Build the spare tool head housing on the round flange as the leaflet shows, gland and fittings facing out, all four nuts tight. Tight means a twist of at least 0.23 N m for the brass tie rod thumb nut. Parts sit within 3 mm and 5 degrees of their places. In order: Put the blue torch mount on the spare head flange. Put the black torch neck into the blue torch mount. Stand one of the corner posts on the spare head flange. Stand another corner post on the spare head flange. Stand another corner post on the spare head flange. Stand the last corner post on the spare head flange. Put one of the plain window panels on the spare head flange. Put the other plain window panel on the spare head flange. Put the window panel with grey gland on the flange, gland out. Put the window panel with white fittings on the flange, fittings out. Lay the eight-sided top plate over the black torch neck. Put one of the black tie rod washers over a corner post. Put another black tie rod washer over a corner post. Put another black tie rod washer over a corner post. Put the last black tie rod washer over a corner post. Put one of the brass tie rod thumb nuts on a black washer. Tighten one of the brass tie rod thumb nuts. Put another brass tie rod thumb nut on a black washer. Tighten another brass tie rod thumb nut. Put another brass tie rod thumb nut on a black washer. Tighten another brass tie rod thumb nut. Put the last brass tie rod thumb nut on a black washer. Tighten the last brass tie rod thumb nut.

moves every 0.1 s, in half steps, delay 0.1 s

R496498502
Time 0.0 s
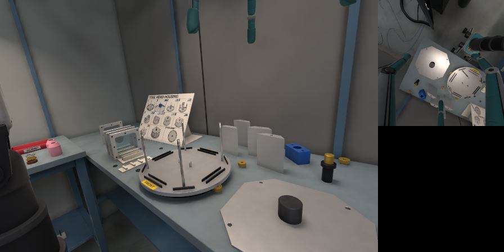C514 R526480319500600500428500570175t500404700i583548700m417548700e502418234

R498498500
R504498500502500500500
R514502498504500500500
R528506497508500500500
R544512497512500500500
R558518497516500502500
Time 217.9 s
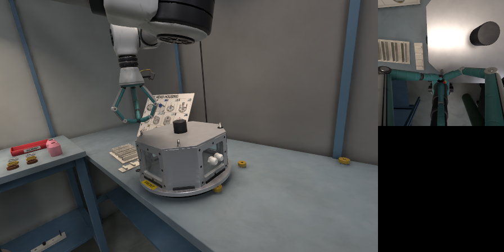C514 R453533398499600503527503404013t500488666i512506667m488507667e498470320

R500530498502500500500
R502544496
R500544498
R500536498
R498526500
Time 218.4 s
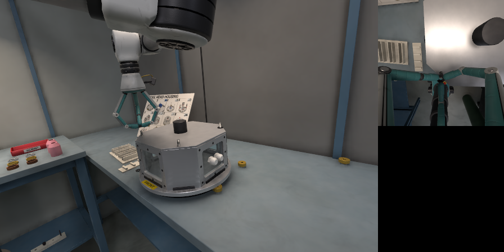C514 R453538398499600504527504404013t500488666i512506667m488507667e498472318

hold
hold
hold
hold
hold
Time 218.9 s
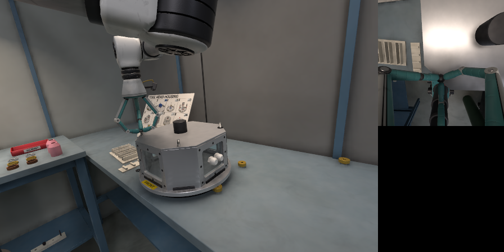C514 R453542397499600504527504404013t500488666i512506667m488507667e498474318

R498512500
R498524500
R498524500
hold
hold
hold
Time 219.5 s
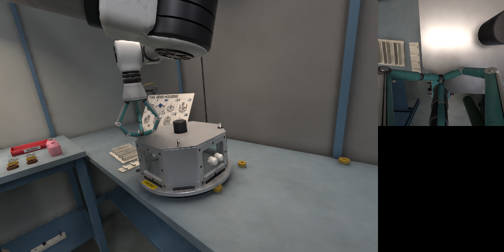C514 R453545397499600504527504404013t500488666i512506667m488507667e497475317

hold
Rt500506497i492495496m508495496
R496496500t500502499i497498499m503498499
R496490500t500499500i501500500m500501500
R496482500t500498500i501501500m499501500
R496468500t500497500i502501500m498501500
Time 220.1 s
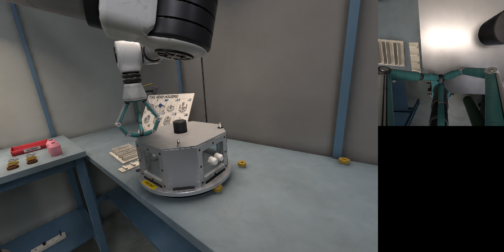C514 R453545397499600504527504404014t500488666i512506667m488508667e497475317

R494454504500496500500t500496500i504502500m496502500
R482438520500484502500t500491501i508505500m492504500
R459430537500468504500t500486501i512507500m488506500
R423444556498440506500t500484513i514508513m486508514
R391470568496416508500t500483528i515509528m485509529
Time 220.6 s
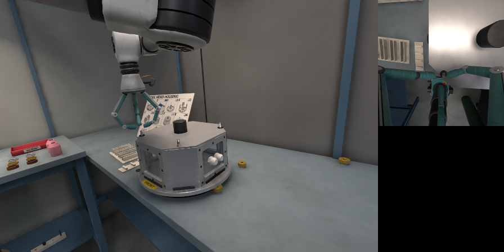C514 R450535401497600504536505407040t500474668i523513668m477513668e496471324

R377524557494398510500t500488527i509505526m487508528
R383576538494390510500i505503515m493504515
R414624508494388508500t500495505i503502505
R446648485494396508500t500496502i503502502
R483650468496422506500
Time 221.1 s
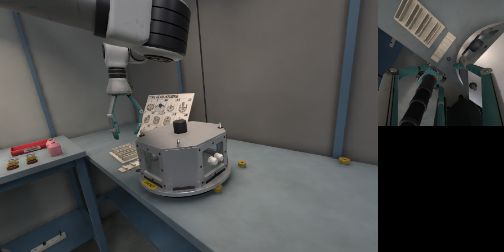C514 R431542409491600496582505443075t500457698i538522699m461523699e488475339

R507634460498452504500
R517600464
R515566472
R508536484
R504518492
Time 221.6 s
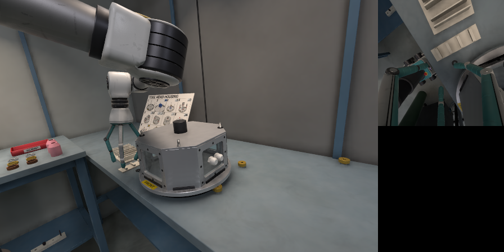C514 R431566402491599491597506475079t500454699i540523699m461523699e486485335

hold
R500502500
hold
hold
hold
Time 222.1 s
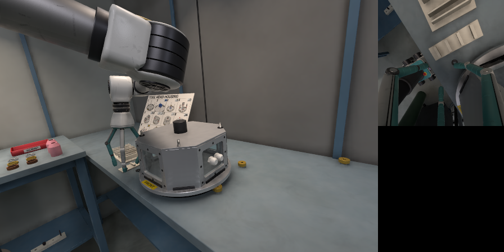C514 R431568401491599491597506476079t500454699i540523699m461523699e486486334

R498516498
R498534498
R498542498
R496534498500502500500
R496524500
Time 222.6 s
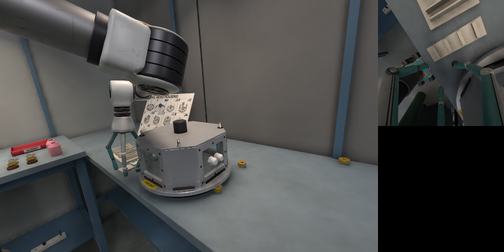C514 R432573401491599491597506476079t500454699i540523699m461523699e486488334

R496516498
R490510492
R484504486
R476500478
R471500471
